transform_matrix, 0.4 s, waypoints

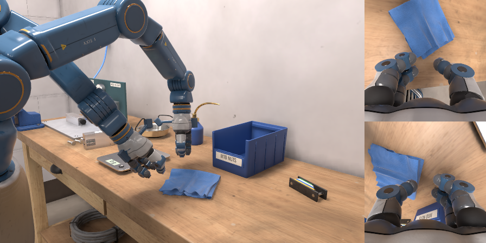R 446 -504 77, -20 -2 -98, 98 -5 -20, 25, tips 0 -25 116, 15 23 117, -15 23 118. L 273 -431 83, 24 -56 -79, -64 -71 30, 27, tips 0 25 116, 15 -24 117, -15 -24 117. Camera -481 -541 385, 97 4 -23, 4 -100 0
right matrix: 0.043 0.978 -0.204 0.446 0.999 -0.049 -0.024 -0.504 -0.034 -0.202 -0.979 0.077; gripper: 0.025; thumb: 0.000 -0.025 0.116; index: 0.015 0.023 0.117; middle: -0.015 0.023 0.118
left matrix: 0.727 -0.641 0.245 0.273 -0.437 -0.708 -0.555 -0.431 0.529 0.297 -0.795 0.083; gripper: 0.027; thumb: 0.000 0.025 0.116; index: 0.015 -0.024 0.117; middle: -0.015 -0.024 0.117

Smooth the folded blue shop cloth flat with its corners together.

right matrix: 0.064 0.982 -0.179 0.439 0.997 -0.071 -0.031 -0.500 -0.043 -0.177 -0.983 0.075; gripper: 0.026; middle: -0.015 0.023 0.117
left matrix: 0.511 -0.822 0.250 0.271 -0.637 -0.558 -0.532 -0.437 0.577 0.113 -0.809 0.084; gripper: 0.031; thumb: 0.000 0.028 0.116; index: 0.015 -0.026 0.117; middle: -0.015 -0.026 0.117
